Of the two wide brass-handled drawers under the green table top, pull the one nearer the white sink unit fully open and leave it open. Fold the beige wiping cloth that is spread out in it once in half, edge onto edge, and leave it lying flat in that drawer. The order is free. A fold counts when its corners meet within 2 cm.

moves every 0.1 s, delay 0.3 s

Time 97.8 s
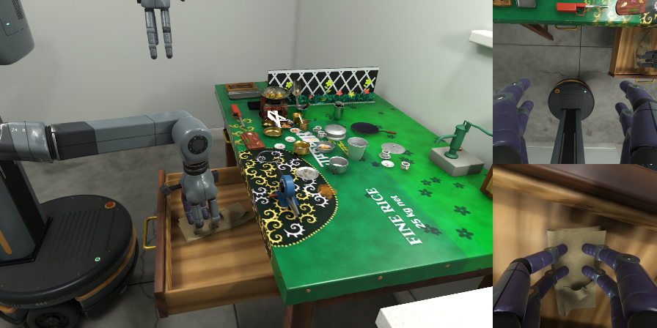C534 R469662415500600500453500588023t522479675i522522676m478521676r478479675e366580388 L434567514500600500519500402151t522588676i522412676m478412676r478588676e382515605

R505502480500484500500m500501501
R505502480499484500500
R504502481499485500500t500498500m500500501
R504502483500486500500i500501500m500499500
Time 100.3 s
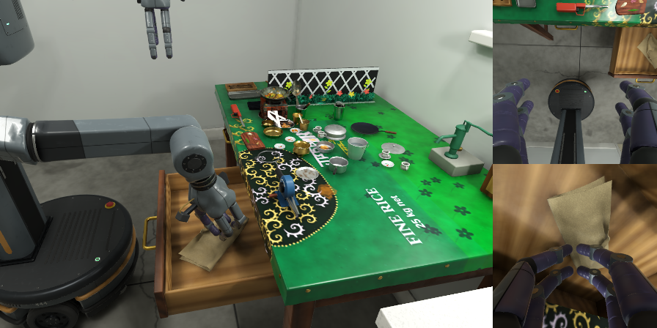C534 R487652402523595520429502570005t522488675i522512675m478512675r478488675e365573381 L434567514500600500519500402151t522588676i522412676m478412676r478588676e382515605

R502513513504505496500
R498514513
R496510511
R495505511
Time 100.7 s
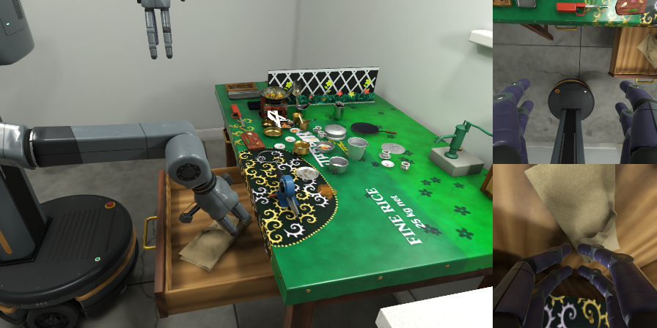C534 R493653406536589527440500580010t522486676i522515676m478514676r478486676e362577383 L435567514500600500519500402151t522588676i522412676m478412676r478588676e382515605

R494502513
R494500515
R493500516
R492501517
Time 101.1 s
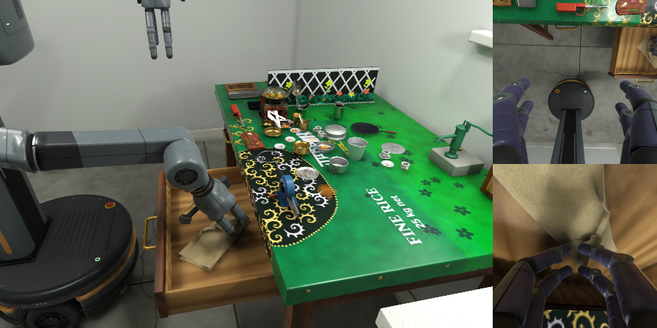C534 R492658412538588528441500581010t522486676i522515676m478514676r478486676e360579385 L435567514500600500519500402151t522588676i522412676m478412676r478588676e382515605

R492501517e493506503
R493500517
R493499517
R493500517
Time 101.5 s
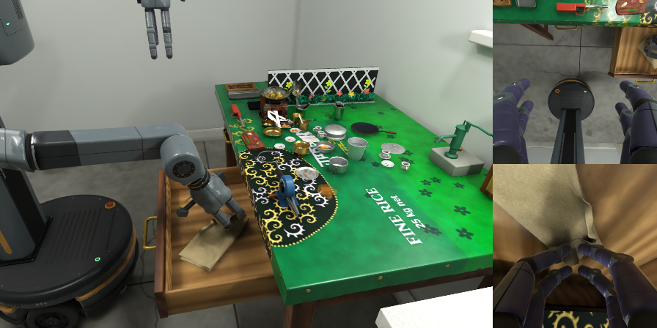C534 R489658417538588527441500581010t522486676i522515676m478514676r478486676e358581385 L435567514500600500519500402151t522588676i522412676m478412676r478588676e382515605

R492500517
R493498515
R494493514
R494483512
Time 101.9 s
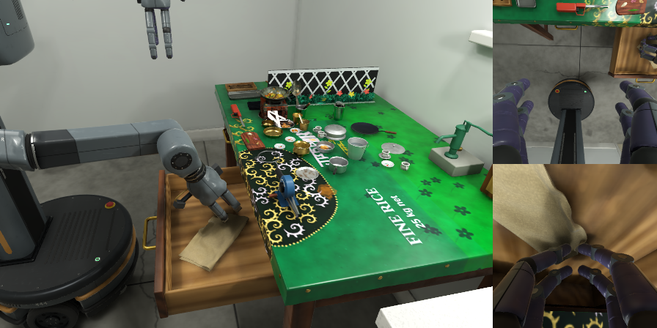C534 R486658425538588527441500581010t522486676i522515676m478514676r478486676e356583386 L435567514500600500519500402151t522588676i522412676m478412676r478588676e382515605

R495474508499499501500t500496500i500504500m500504500r500496500
R496472498494497506500t500488500i500512500m500512500r500488500
R496475488490495511500t500480500i500520500m500520500r500480500
R497480482489494514500t500480500i500521500m500521500r500479500
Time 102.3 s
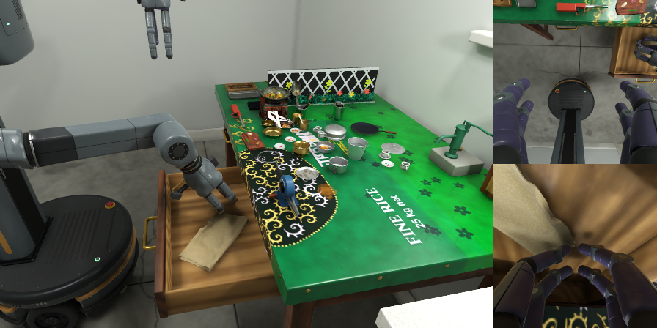C534 R483655432538588527441500581010t522486676i522515676m478514676r478486676e354583385 L435567514500600500519500402151t522588676i522412676m478412676r478588676e382515605

R497485480488493515500i500514500
R497488481488493514500
R497488482489494513500
R498489484490495512500
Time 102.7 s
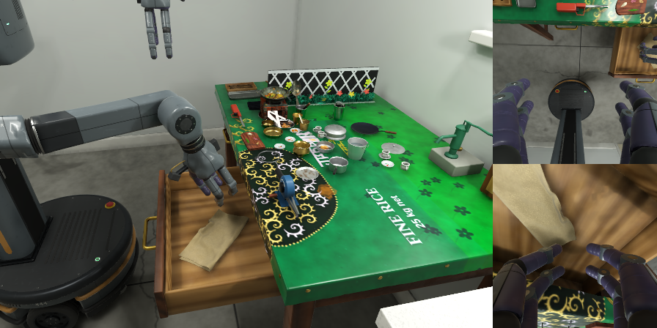C534 R480644428525595518436502577048t522466676i522533676m478533676r478468676e361577383 L435567514500600500519500402151t522588676i522412676m478412676r478588676e382515605

R499491487492496509500
R499496493495498505500
hold
hold
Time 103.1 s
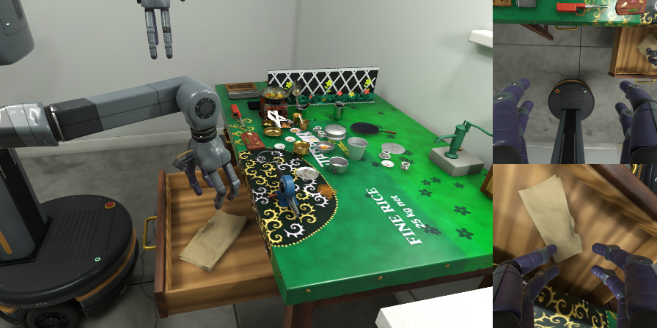C534 R479639420505600504429501571059t522461676i522539676m478540676r478461676e372573385 L434567514500600500519500402151t522588676i522412676m478412676r478588676e382515605

R495490495500502500500t500496500i500504500m500504500r500496500
R490479490500504500500t500488500i500512500m500512500r500488500
R486469484500506500500t500486500i500515500m500514500r500486500
R483465482500507501500i500511500r500489500e487489482
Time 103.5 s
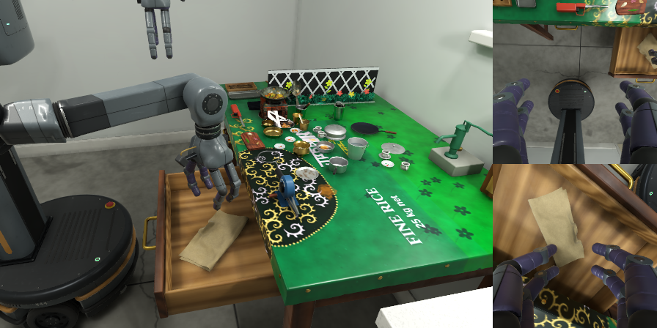C534 R478638418500600500428500570060t522461676i522539676m478540676r478461676e374572386 L435567514500600500519500402151t522588676i522412676m478412676r478588676e382515605

R484464482500507501500e487489483
R485467484500507501500
R488473486500506501500
R490479489501504501500
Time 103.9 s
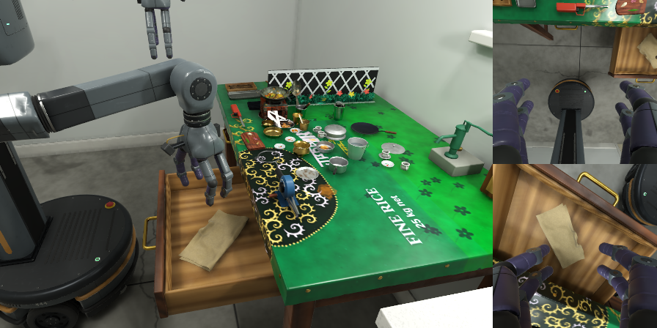C534 R472626412501600500434501575087t522447676i522553676m478552676r478448676e369568379 L435567514500600500519500402151t522588676i522412676m478412676r478588676e382515605

R495488494
hold
R500500500
hold
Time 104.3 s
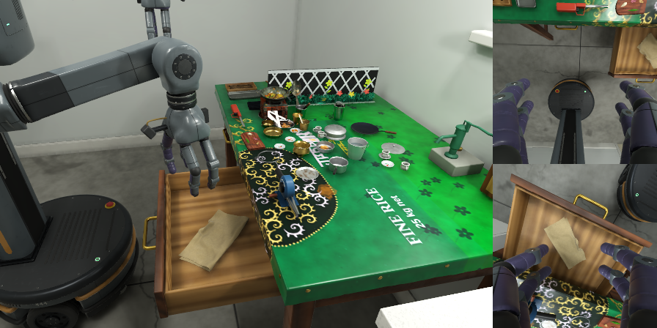C534 R467614406501600500441500581089t522446676i522554676m478554676r478446676e364563373 L435567514500600500519500402151t522588676i522412676m478412676r478588676e382515605

R500500501t500504500i500496500m500496500r500504500
R503505503500498500500t500512500i500488500m500488500r500512500
R506511506499494500500t500512500m500488500
R508517509499492500500t500512500i500488500m500488500r500512500
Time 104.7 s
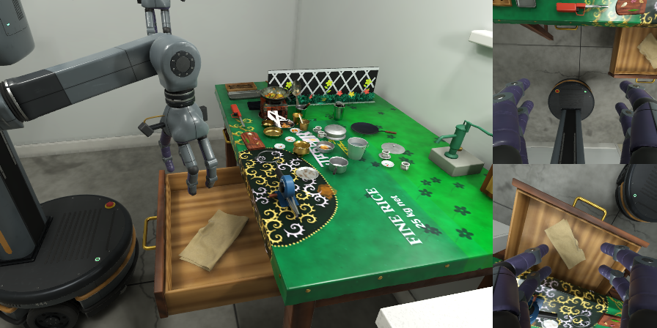C534 R467614406500600500441500581089t522446676i522554676m478554676r478446676e364562373 L435567514500600500519500402151t522588676i522412676m478412676r478588676e382515605

R510521512500490500500t500512500i500488500m500488500r500512500
R511522512500489500500t500512500i500488500m500488500r500512500
R511521512500489499500t500513500i500488500m500488500r500513500
R511521512500489499500t500512500i500487500m500487500r500513500
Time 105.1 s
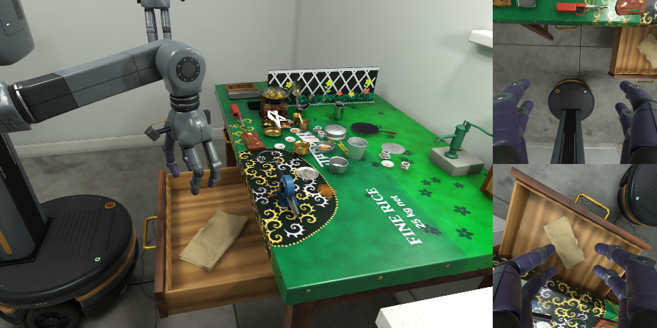C534 R469618408500600500435500576064t522459676i522542676m478542676r478457676e366564375 L435567514500600500519500402151t522588676i522412676m478412676r478588676e382515605

R511522512500490499500t500506500i500493500m500494500r500507500
R511522512500490499500t500504500i500494500m500494500r500506500
R510522511500490499500t500503499i500496499m500496499r500504499
R509523510500491499500t500507498i500492497m500491497r500509497
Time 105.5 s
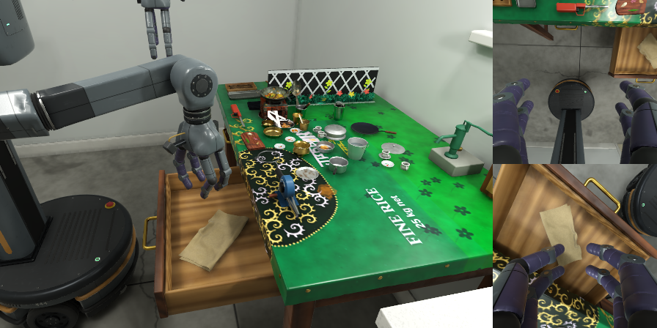C534 R473626412500600500425500566037t522474676i522529676m478529676r478471676e371568380 L435567514500600500519500402151t522588676i522412676m478412676r478588676e382515605

R508525508500493500500t501500500i500498500m500499500r500502500
R506526505500496500500t500498501m500501501r500499501
R504526503500498499500t500497501
R502523501
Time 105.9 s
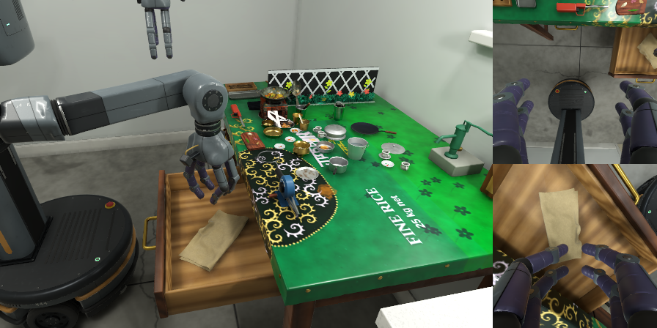C534 R478636417500600500416500554022t522480676i522521676m478521676r478479676e375571386 L435567514500600500519500402151t522588676i522412676m478412676r478588676e382515605

R501518500
R501514500
R501510501
R500506500
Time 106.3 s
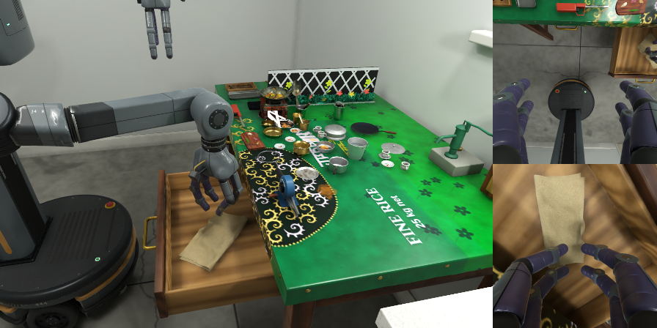C534 R480648419499600500413500549021t522480676i522520676m478520676r478480676e377574390 L435567514500600500519500402151t522588676i522412676m478412676r478588676e382515605

hold
hold
R500499500
R500500500
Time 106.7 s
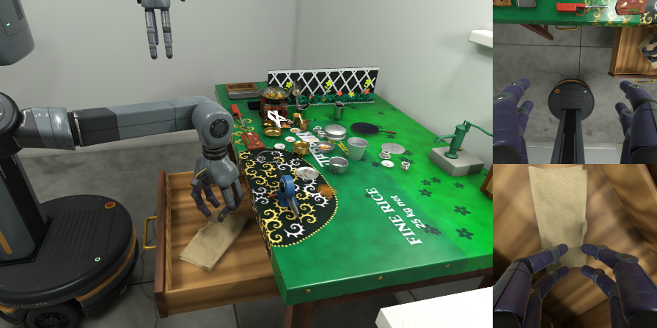C534 R481654419500600500413500549022t522480676i522520676m478520676r478480676e377575391 L435567514500600500519500402151t522588676i522412676m478412676r478588676e382515605

R501505501
R502511501
R502514501
R501513501
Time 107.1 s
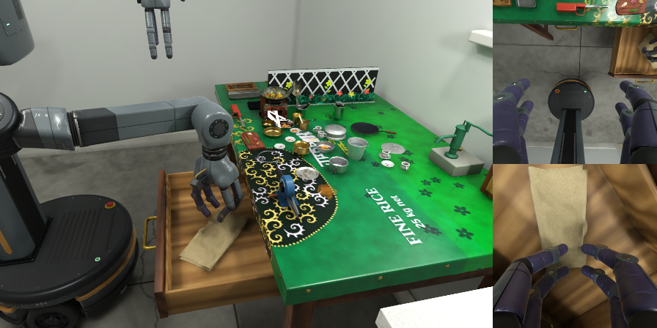C534 R481654419500600500413500549022t522480676i522520676m478520676r478480676e377575391 L435567514500600500519500402151t522588676i522412676m478412676r478588676e382515605

R499510501
R498508501
R499506501
R500505501
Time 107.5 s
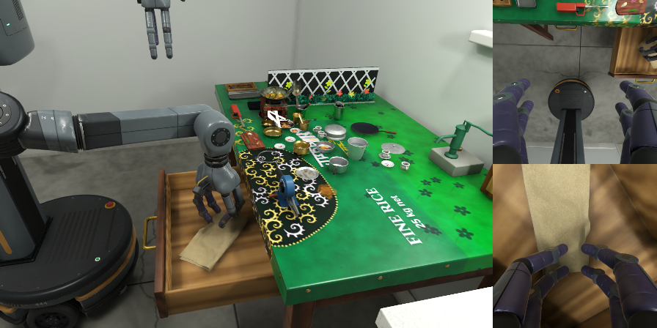C534 R482659420500600500413500549022t522480676i522520676m478520676r478480676e378576393 L435567514500600500519500402151t522588676i522412676m478412676r478588676e382515605

hold
R500503500
hold
Ri500501500
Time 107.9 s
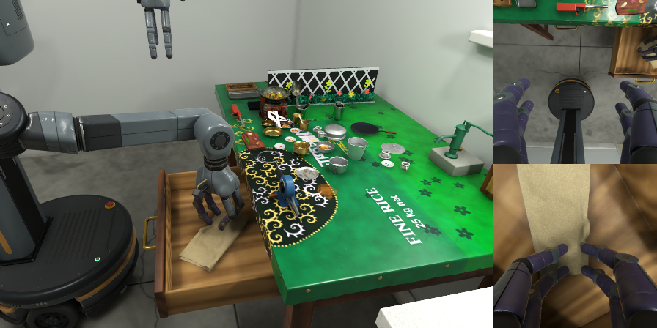C534 R481661420500600500413500549021t522480676i522520676m478520676r478480676e378577394 L434566514500600500519500402151t522588676i522412676m478412676r478588676e382515605

R499502500
R499497500
R500490500t500496500i500505500m500505500r500495500
R500481500t500487500i500513500m500514500r500487500
R499474500t500497500i500503500m500504500r500497500
R496467499500501500500t500493500i500508500m500508500r500492500
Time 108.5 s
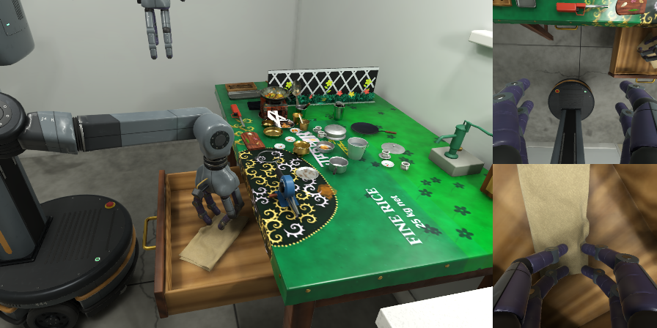C534 R481661420500600500413500549022t522480676i522521676m478520676r478480676e378577394 L435567514500600500519500402151t522588676i522412676m478412676r478588676e382515605

R493461498500502500500t500487500i500513500m500513500r500487500
R488459497500504501500i500514500r500486500
R484460496500506501500
R482463496500506501500
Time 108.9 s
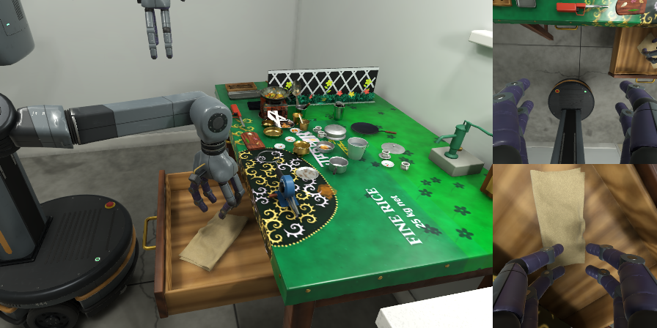C534 R480648420501600500413501549041t522470676i522530676m478531676r478470676e376574390 L435567514500600500519500402151t522588676i522412676m478412676r478588676e382515605

R482466496501506501500e489492486
R485471497501505501500
R489478498500504501500
R494488499
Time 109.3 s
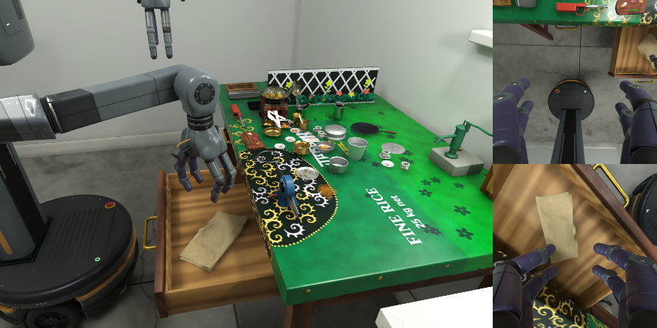C534 R473631418501600499417501556064t522458676i522542676m478542676r478458676e372569382 L434567514500600500519500402151t522588676i522412676m478412676r478588676e382515605

hold
hold
R500500500
hold
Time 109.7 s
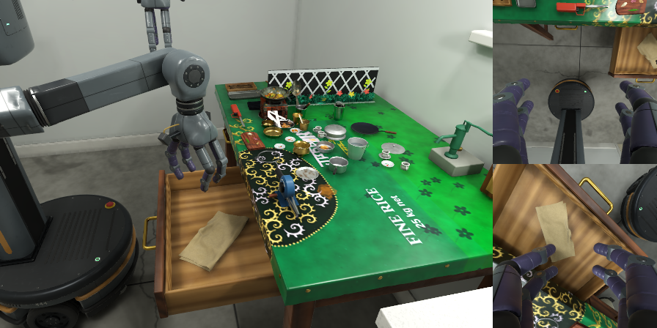C534 R469623418501600500420501560065t522458676i522542676m478542676r478458676e368567378 L434567514500600500519500402151t522588676i522412676m478412676r478588676e382515605

hold
hold
hold
hold
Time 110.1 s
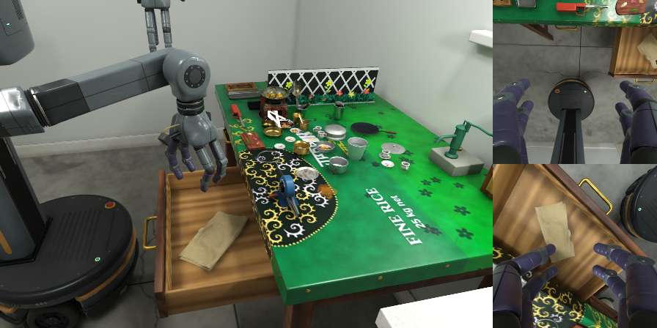C534 R469623418500600500420500560065t522458676i522542676m478542676r478458676e369567378 L435567514500600500519500402151t522588676i522412676m478412676r478588676e382515605

hold
hold
hold
hold
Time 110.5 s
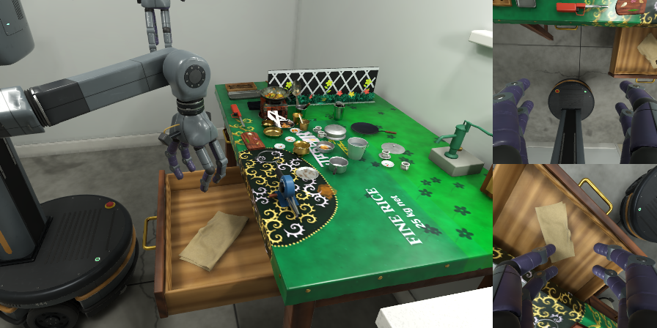C534 R469623418500600500420500560065t522458676i522542676m478542676r478458676e369567378 L435567514500600500519500402151t522588676i522412676m478412676r478588676e382515605

done
